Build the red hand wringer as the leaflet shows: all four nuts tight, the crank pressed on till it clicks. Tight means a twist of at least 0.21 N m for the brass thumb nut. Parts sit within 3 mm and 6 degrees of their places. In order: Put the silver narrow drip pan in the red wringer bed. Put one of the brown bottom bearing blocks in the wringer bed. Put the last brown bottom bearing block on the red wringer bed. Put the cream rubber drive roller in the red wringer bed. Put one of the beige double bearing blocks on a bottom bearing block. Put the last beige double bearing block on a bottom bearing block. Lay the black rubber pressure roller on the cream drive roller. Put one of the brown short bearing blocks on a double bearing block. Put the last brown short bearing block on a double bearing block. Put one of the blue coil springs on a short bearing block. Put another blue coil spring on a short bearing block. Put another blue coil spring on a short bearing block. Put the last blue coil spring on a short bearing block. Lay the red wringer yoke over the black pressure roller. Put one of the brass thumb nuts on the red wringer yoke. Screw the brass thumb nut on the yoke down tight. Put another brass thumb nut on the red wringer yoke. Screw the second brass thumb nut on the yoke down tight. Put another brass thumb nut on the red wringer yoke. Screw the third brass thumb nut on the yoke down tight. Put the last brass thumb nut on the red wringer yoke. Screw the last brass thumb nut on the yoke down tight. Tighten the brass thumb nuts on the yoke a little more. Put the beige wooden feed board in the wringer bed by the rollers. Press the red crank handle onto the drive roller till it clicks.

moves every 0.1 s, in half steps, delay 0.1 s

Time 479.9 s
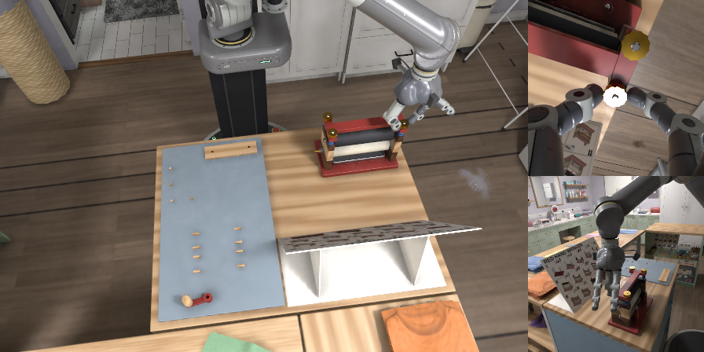C557 R588716430500600500592500540026t500474676i530625657m500523678r470625657e501611464

R500500500500508500500t500524490i500493506m500464482r500493506
R498498501500522500500i500492506r500492506
R498498501500534500500i500492506r500492506
R498498501500538500500i500492506r500492506
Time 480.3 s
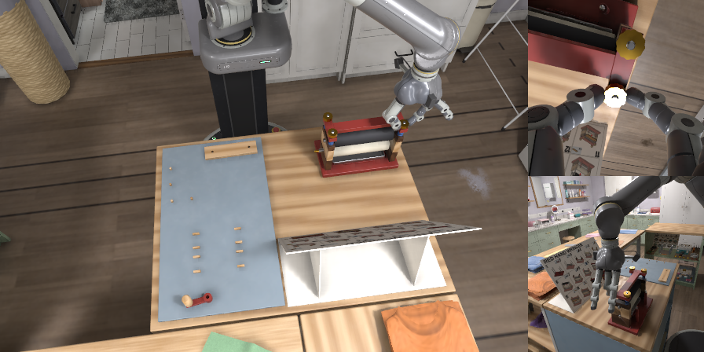C557 R588716430500600500596500529021t500476675i530616664m500520677r470616664e502611464

R498498501500536500500i500492505r500492505
R498498501500532500500i500492505r500492505
R497498499500526500500i500492505r500492505
R497498499500518500500i500492505r500492505
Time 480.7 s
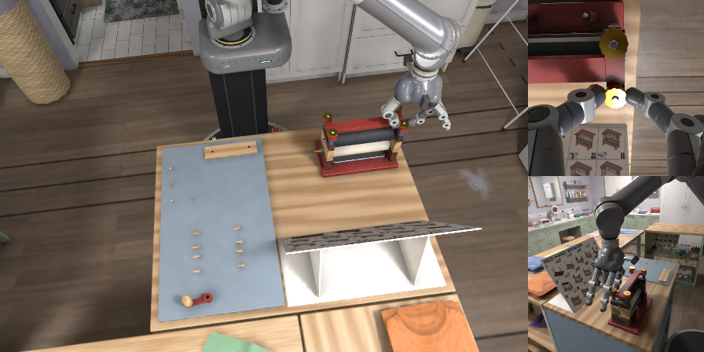C557 R588716431500600500600500504020t500476675i530606670m500520677r470606670e503610466

R497498499500512500500i500493504r500492504
hold
R499498498500504500500
Ri500498501r500497501
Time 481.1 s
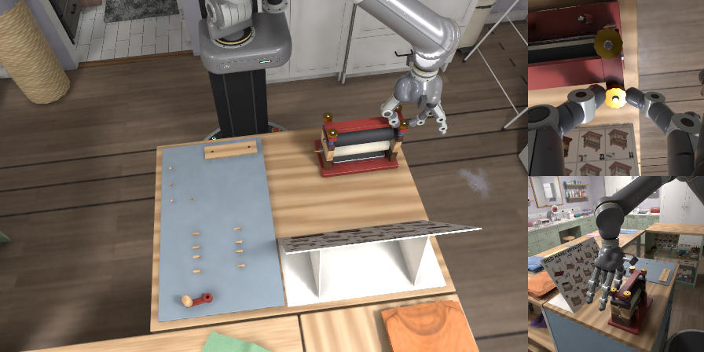C557 R588716430500600500600500497020t500476675i530599675m500520677r470597675e503610467

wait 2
Rt500511496m500482493
Rt500501500i500501500m500499500r500501500
Rt500498500m500501500
Rt500497500m500502500
R501500502t500496500m500503500
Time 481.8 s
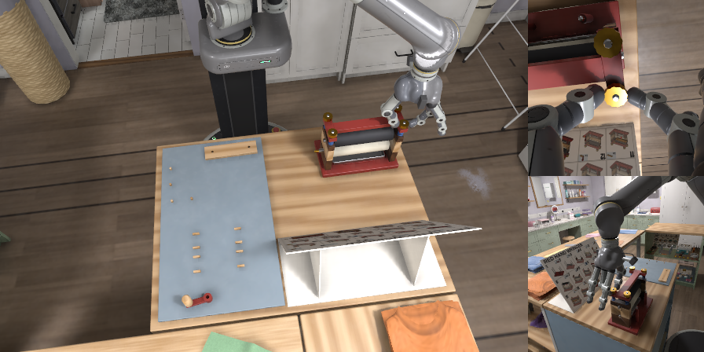C557 R588716430500600500600500496025t500475675i530599675m500522678r470596676e503610466

hold
Rt500499500i500501499m500502500r500502499
Rt500499500i500511493m500503500r500515492
Rt500499500i500517489r500517490
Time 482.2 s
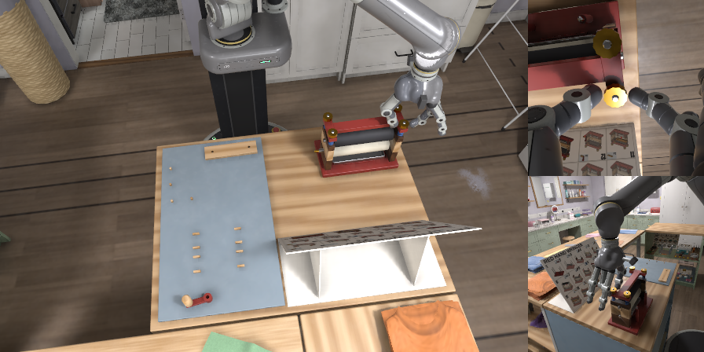C557 R588716430500600500600500496030t500472675i530599675m500525678r470597675e503610467

Rt500498500i500519487r500516490
Ri500514490m500501500r500514490
Ri500510492r500511491
Rr500508493
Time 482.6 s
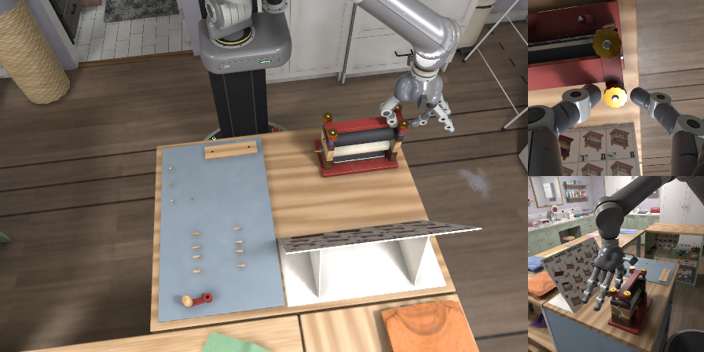C557 R588716430500600500600500496034t500470675i530620661m500527678r470619662e503610467

R498488501i500503497
R498472501m500501500r500503497
R496466500500504500500
R491478500501512502500i500504497
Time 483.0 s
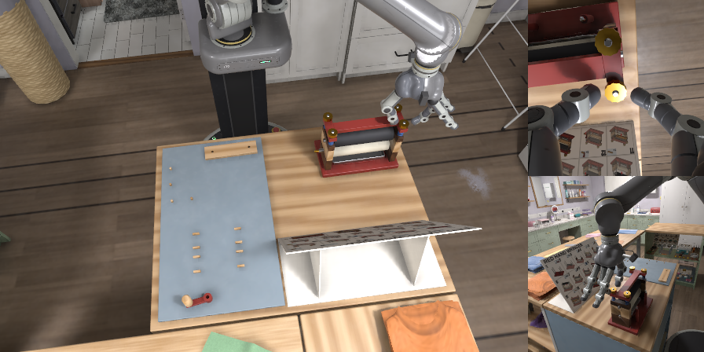C557 R588712430500600500600500495035t500470675i530622660m500528678r470620661e502609467

R483492496501526502500r500503497
R476498495500538500500i500502498r500503497
R465498494500552500500r500506494
R456500493500568500500
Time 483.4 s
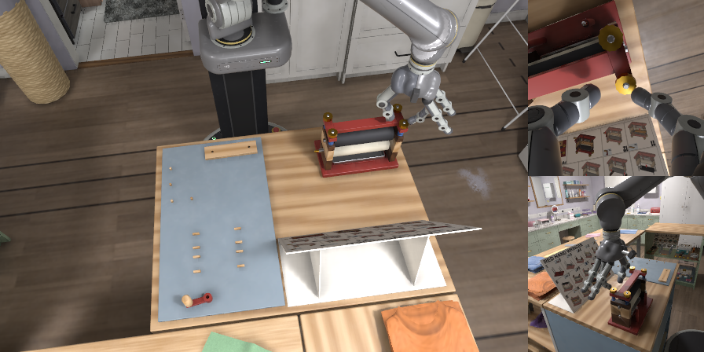C557 R584710430500600501596500472035t500470675i530625657m500528678r470618663e500606470

R450502491500580500500
R444502492500588500500
R441500491500592500500
R441498491500592500500
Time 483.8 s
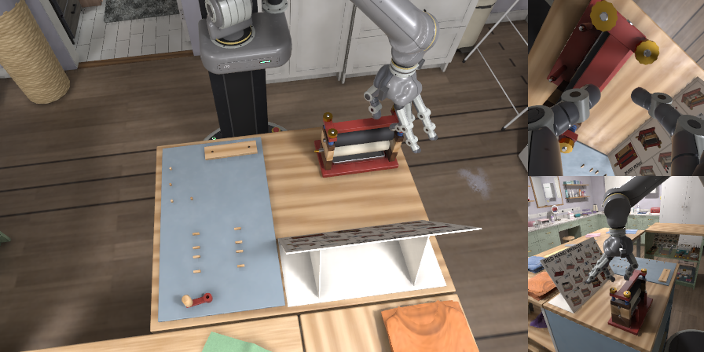C557 R572710428500600501560500420035t500470675i530624657m500528678r470619662e496601475

R444496492501592502500
R444496492501590502500
R443498490500590500500r500503497
R443500490500592500500
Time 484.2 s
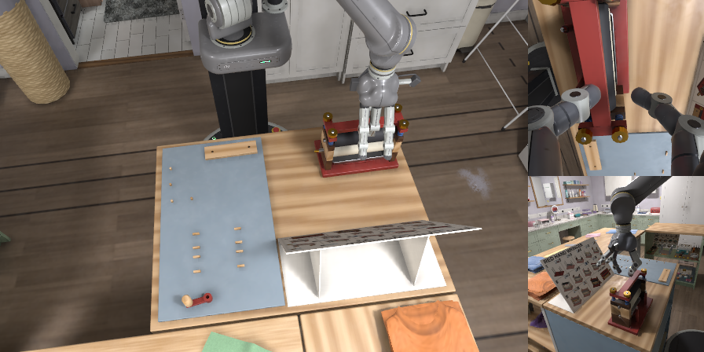C557 R558710426500600501493501400035t500470675i530624657m500528678r470619662e491596482

R443502490501592502500r500503497
R441500491501590502500r500503497
R446500491500584500500
R453498492500574500500r500505496
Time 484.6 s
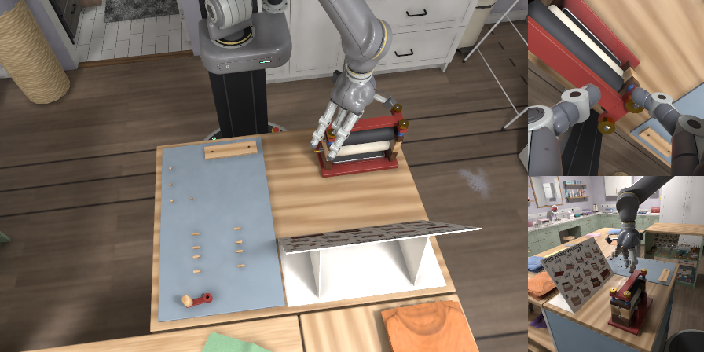C557 R545710425501600501429501429035t500470675i530624657m500528678r470616664e488593487

R463500494501560502500
R472500495499546503500
R479506496499530503500r500505496
R488514498500516500500r500504496
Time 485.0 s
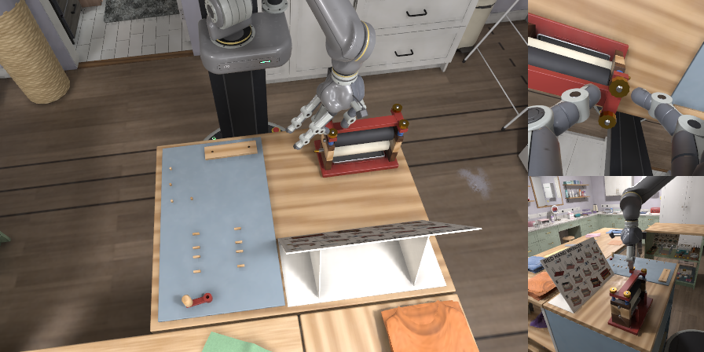C557 R538710424500600500406500465035t500470675i530624657m500528678r470621661e485591490

R497522499500506500500
R499526498
R498520501
R497510499r500501499
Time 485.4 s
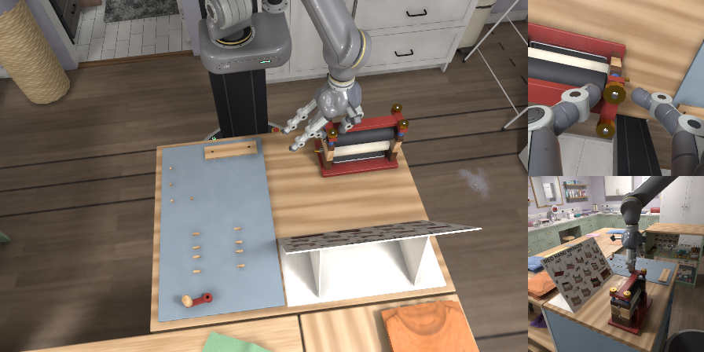C557 R537715424500600500405500470035t500470675i530624657m500528678r470624657e486592489

R500500500
hold
hold
hold
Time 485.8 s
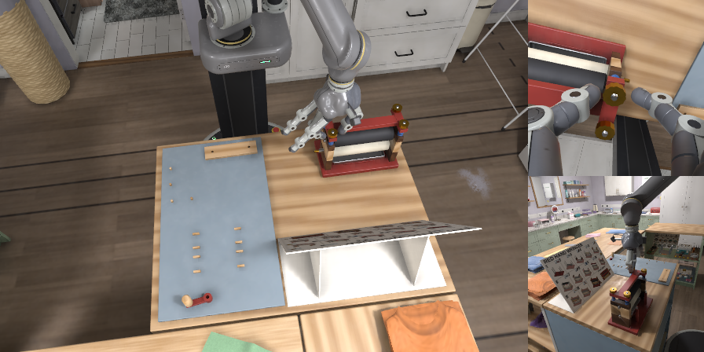C557 R537715424500600500405500470035t500470675i530624657m500528678r470625657e487592488

hold
R499502498
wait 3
Rt500503500m500497500
Rt500507500m500493500
Rt500505499i500498502m500491498r500498502
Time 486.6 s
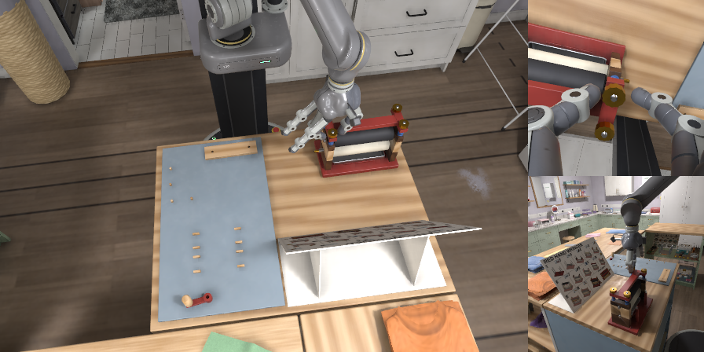C557 R537715424500600500405500470034t500470675i530624657m500528678r470625657e487592488

Rt500502500i500501500m500498500r500500501
Rt500498501m500497501
Rt500505499i500499500m500494499r500499501
Rt500514495i500496503m500480492r500496503
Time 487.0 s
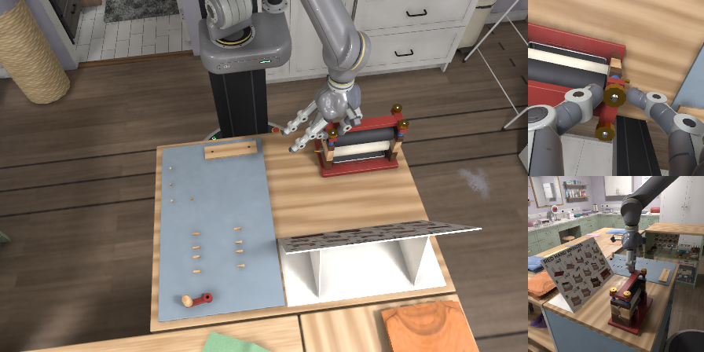C557 R537715424500600500405500470026t500473676i530624657m500522678r470625657e487592488

Rt500523491i500494505m500469484r500494505
R499498498t500524490i500494505m500468483r500492506
Rt500524491i500495504m500467484r500493505
R497498499500504500500t500524490i500495503r500495503
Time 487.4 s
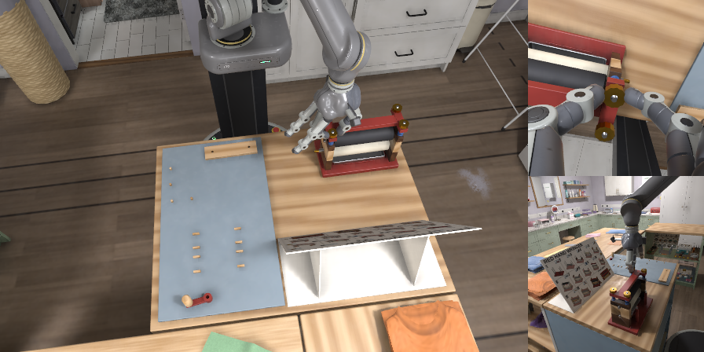C557 R537716424500600500405500470020t500475675i530614666m500519677r470614666e487592488

R500498500500516500500i500496503r500499501
R500498500500528500500i500497502
R500498500499534498500i500495503r500503498
R500498500499536498500i500498501
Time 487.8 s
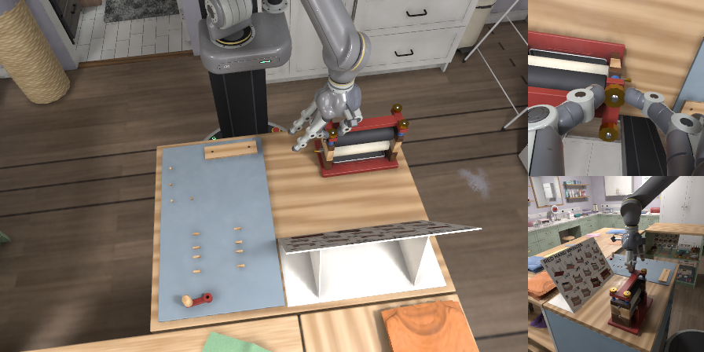C557 R537716424500600500402500481020t500476675i530610669m500519677r470606671e487592488

R500498500500536500500i500498501
R502500499500532500500i500497502
R502498499500522500500
R502498499500514500500
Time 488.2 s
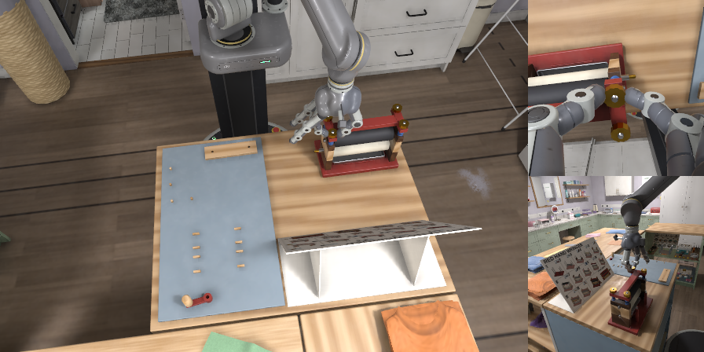C557 R537716424501600500400501509020t500476675i530605672m500519677r470606672e488592489

R502500499500508500500
R502498499500504500500i500500499m500466483
hold
Ri500499500
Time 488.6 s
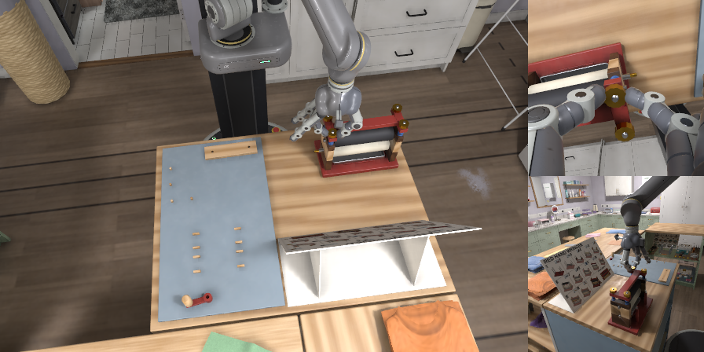C557 R537716424500600500401500514020t500476675i530603673m500519677r470606672e488592489

Ri500495502
hold
Ri500494503
hold
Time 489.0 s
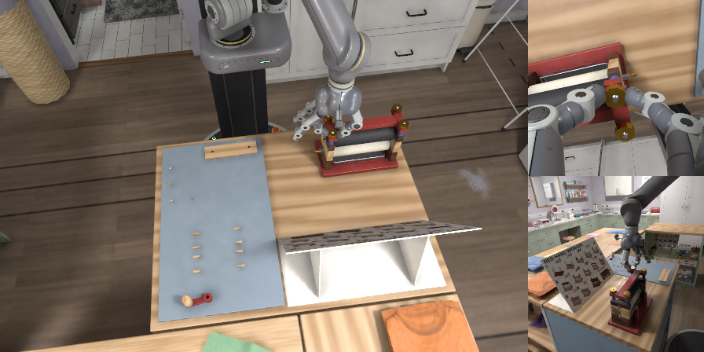C557 R537716424500600500401500514020t500476675i530598674m500519677r470606672e488592489

Rt500517493m500474488r500502499
Rt500506498i500501499m500491497r500501500
Rt500499500i500502499m500501500
Rt500498500m500501500
R500500500t500496500m500502500
